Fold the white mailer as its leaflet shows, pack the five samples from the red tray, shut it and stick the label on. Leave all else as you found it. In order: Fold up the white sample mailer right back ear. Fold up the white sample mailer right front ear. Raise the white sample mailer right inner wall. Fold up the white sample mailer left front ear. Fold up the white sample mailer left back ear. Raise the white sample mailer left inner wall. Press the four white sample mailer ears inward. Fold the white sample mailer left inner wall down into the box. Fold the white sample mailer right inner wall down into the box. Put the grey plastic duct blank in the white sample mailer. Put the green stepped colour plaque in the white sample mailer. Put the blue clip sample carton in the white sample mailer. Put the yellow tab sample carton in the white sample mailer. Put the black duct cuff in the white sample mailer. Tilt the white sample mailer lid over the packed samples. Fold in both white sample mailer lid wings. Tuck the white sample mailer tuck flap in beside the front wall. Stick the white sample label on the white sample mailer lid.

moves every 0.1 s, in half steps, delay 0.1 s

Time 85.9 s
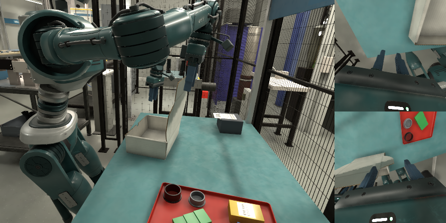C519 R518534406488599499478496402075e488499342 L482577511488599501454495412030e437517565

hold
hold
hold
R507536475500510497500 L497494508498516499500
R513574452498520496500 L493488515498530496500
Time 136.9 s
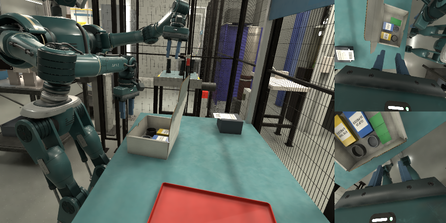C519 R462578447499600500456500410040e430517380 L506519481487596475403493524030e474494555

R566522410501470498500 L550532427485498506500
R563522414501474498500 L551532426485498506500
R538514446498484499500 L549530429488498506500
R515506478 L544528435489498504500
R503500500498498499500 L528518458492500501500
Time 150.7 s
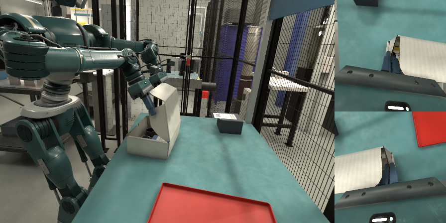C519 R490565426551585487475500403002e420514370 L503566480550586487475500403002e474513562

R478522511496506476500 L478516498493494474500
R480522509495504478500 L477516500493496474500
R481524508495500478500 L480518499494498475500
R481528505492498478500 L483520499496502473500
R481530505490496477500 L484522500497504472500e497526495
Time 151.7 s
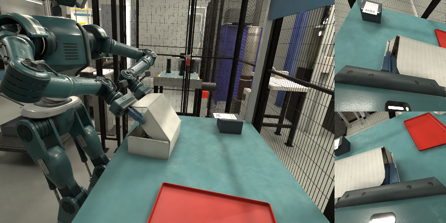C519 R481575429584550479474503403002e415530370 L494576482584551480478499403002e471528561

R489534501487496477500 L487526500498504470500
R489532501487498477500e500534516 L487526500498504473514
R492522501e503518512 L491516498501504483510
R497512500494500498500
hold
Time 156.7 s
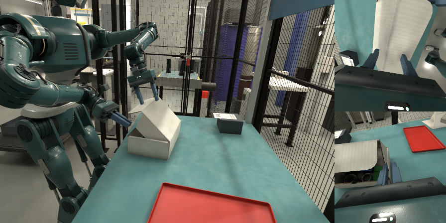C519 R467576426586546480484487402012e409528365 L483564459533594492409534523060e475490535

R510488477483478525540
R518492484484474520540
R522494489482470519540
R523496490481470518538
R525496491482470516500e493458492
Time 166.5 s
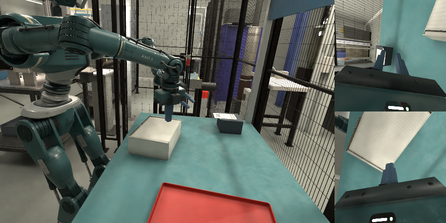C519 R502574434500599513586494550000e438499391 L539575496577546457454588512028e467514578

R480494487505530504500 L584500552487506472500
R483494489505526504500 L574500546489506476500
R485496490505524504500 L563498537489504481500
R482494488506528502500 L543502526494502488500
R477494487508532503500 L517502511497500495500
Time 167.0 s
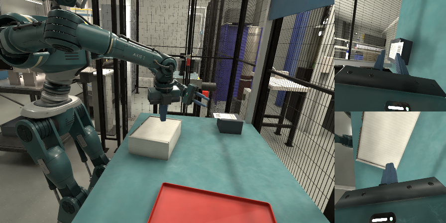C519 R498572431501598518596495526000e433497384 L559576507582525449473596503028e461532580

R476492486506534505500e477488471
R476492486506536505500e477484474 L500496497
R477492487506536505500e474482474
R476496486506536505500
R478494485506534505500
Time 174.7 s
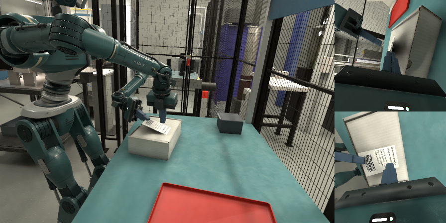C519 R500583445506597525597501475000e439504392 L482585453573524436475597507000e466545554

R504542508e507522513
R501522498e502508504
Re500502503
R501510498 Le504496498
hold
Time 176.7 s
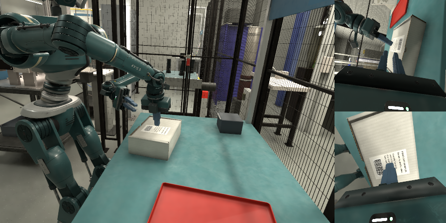C519 R492586450507597525597500474000e438501390 L463572469572523435475597507024e464542566

R501532498 L492490507
R500522500
R499506502 L501500498
R499484502
R492464504
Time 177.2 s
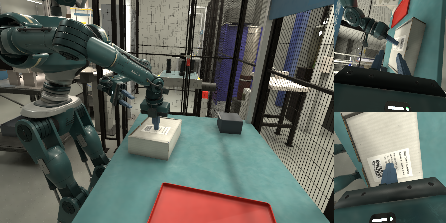C519 R492590450507597525597500474000e438503390 L461569471573523435475597506035e464541567

R464464510e487464484
R436486516e485464483
R450508511e492482491
R481520505
R500532500
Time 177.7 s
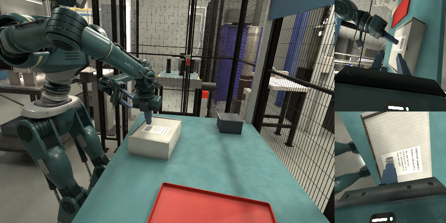C519 R483586452507597525597500474000e436497388 L461570471573523435475597506035e464542567

R500534500
R500522500
R500504500
R500480500
R501452496500502500530
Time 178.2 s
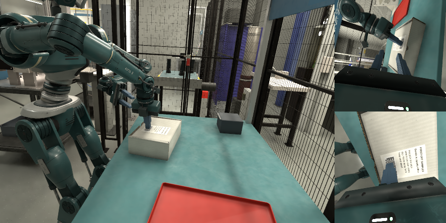C519 R483590452507597525597500474000e436499388 L461569471573523435475597506035e464542567

R505428481e481460479
R508428458500500500500e472462470
R515440430e464476459
R519458408e460490453 L500500500
R520466401
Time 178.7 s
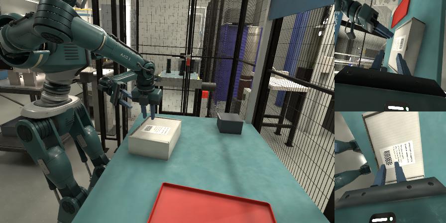C519 R484576444507597525597500474029e430492382 L461570471573523435475597506035e464542567

R518472410
R512482440
R506492469
R503498490
hold
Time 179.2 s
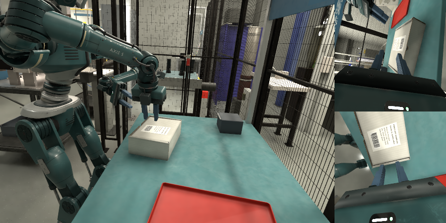C519 R488569425507597525597500474030e423492373 L461569471573523435475597506035e464542567

hold
hold
hold
hold
hold
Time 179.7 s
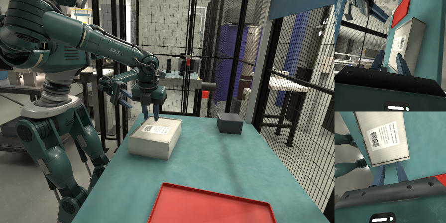C519 R488569425507597525597500474030e423492374 L461570471573523435475597506035e464542567

hold
hold
hold
hold
hold
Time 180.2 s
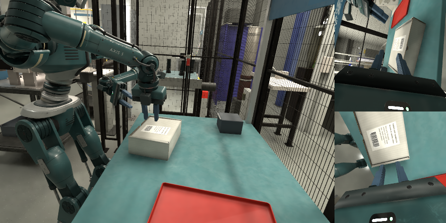C519 R488569425507597525597500474030e423492374 L461570471573523435475597506035e464542567

done
